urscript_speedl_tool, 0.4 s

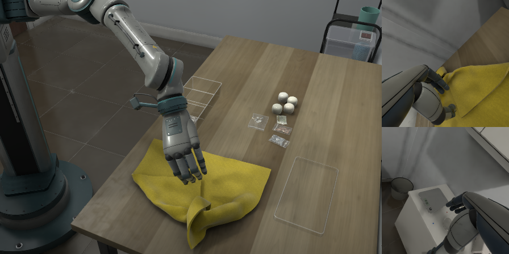R -614 304 628, 0 100 0, 4 0 -100, 93, tips 15 -10 122, 21 103 119, 4 105 123, -13 105 119, -28 101 98. L -3 594 569, 35 93 -5, 2 5 100, 33, tips 15 -23 122, 21 -70 123, 4 -71 123, -13 -71 120, -28 -71 107. Camera 658, 1 63 77, 100 -1 0

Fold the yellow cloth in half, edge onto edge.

speedl(in_tool([0.000, 0.000, 0.000, 0.00, 0.00, 0.00]), a=5) # right
rq_move(0) # right
set_thumb([0.000, 0.000, 0.000]) # right
set_index([0.000, 0.000, 0.000]) # right
set_middle([0.000, 0.000, 0.000]) # right
set_ring([0.000, 0.000, 0.000]) # right
set_little([0.000, 0.000, 0.000]) # right
speedl(in_tool([0.025, -0.004, 0.077, 0.01, -0.02, 0.00]), a=5) # left
rq_move(234) # left
set_thumb([0.003, -0.032, -0.009]) # left
set_index([0.000, 0.017, -0.003]) # left
set_middle([0.000, 0.008, -0.003]) # left
set_ring([0.000, 0.000, 0.000]) # left
set_little([0.000, 0.000, 0.000]) # left
